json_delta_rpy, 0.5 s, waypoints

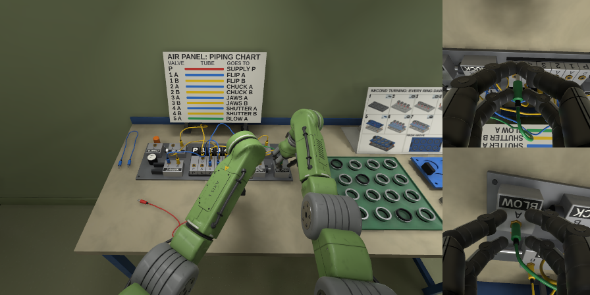R 684 -254 80, 21 4 -98, -18 98 0, 19, tips 18 -17 146, 18 17 146, -18 18 146, -18 -18 146. L 575 -56 147, 43 1 -90, 0 100 1, 0, tips 18 6 146, 18 -7 146, -18 -9 147, -18 15 147. Base. Head 0 46. Camera 115 -1 749, 70 0 -72, 0 -100 0

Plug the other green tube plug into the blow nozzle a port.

{"right": {"position": {"x": -34.3, "y": -11.3, "z": 33.3}, "rotation": {"roll": 0.1, "pitch": -3.2, "yaw": 2.1}, "thumb": {"thumb_x": 0.0, "thumb_y": -0.1, "thumb_z": 0.0}, "index": {"index_x": 0.0, "index_y": 0.2, "index_z": 0.0}, "middle": {"middle_x": 0.0, "middle_y": 0.2, "middle_z": 0.1}, "ring": {"ring_x": 0.0, "ring_y": -0.6, "ring_z": 0.0}}, "left": {"position": {"x": 6.6, "y": -6.9, "z": -1.9}, "rotation": {"roll": 0.0, "pitch": -0.5, "yaw": 6.2}, "thumb": {"thumb_x": 0.0, "thumb_y": -2.6, "thumb_z": -1.2}, "index": {"index_x": 0.0, "index_y": 4.7, "index_z": -2.0}, "middle": {"middle_x": 0.0, "middle_y": 6.8, "middle_z": -2.4}, "ring": {"ring_x": 0.0, "ring_y": -9.9, "ring_z": -3.8}}, "base": {"forward": -0.2, "left": -0.2, "turn_left": 0.0}}
